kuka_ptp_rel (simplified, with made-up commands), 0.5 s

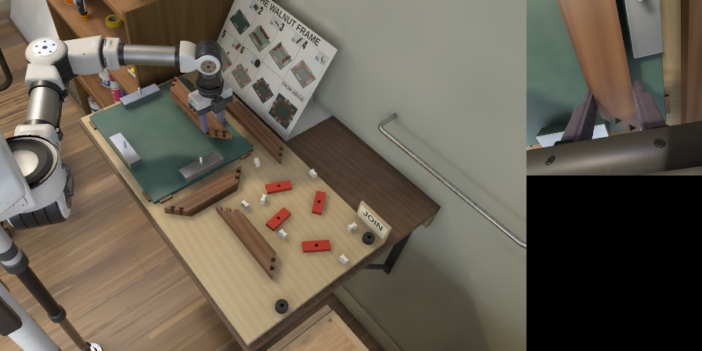R joints -70 96 91 103 84 88 55, 717 160 83, 0 -1 -100, 100 4 0, 42. Torso joints 687. Base. Camera 260 -658 1028, 39 49 -78, 82 -58 5

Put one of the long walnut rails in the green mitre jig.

PTP_REL {A1 0.17, A2 -0.92, A3 1.36, A4 -0.46, A5 1.16, A6 -1.00, A7 -0.03}
GRIP(32.2)
